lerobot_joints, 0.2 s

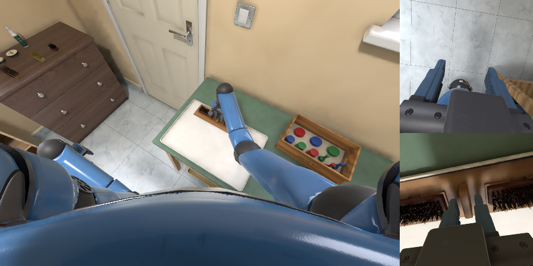R joints -13 30 65 0 -95 44, 599 -98 45, 0 0 -100, -51 -86 0, 27. L joints 57 1 117 0 -101 0, 299 559 116, 16 25 -95, 84 -54 0, 66. Torso joints 671. Base. Camera 93 2 817, 46 1 -89, 3 -100 0
{"right_j1.pos": -12.8, "right_j2.pos": 30.1, "right_j3.pos": 64.6, "right_j4.pos": -0.2, "right_j5.pos": -94.9, "right_j6.pos": 43.7, "right_grip.pos": 28, "left_j1.pos": 57.5, "left_j2.pos": 1.0, "left_j3.pos": 117.1, "left_j4.pos": -0.1, "left_j5.pos": -100.8, "left_j6.pos": -0.4, "left_grip.pos": 70, "t1.pos": 670.9, "forward.pos": 0.0, "left.pos": 0.0, "turn_left.pos": 0.0}

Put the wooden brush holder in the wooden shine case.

{"right_j1.pos": -12.8, "right_j2.pos": 30.1, "right_j3.pos": 61.8, "right_j4.pos": -0.2, "right_j5.pos": -92.0, "right_j6.pos": 43.7, "right_grip.pos": 28, "left_j1.pos": 57.5, "left_j2.pos": 1.0, "left_j3.pos": 117.1, "left_j4.pos": -0.1, "left_j5.pos": -100.8, "left_j6.pos": -0.5, "left_grip.pos": 70, "t1.pos": 670.9, "forward.pos": 0.0, "left.pos": 0.0, "turn_left.pos": 0.0}
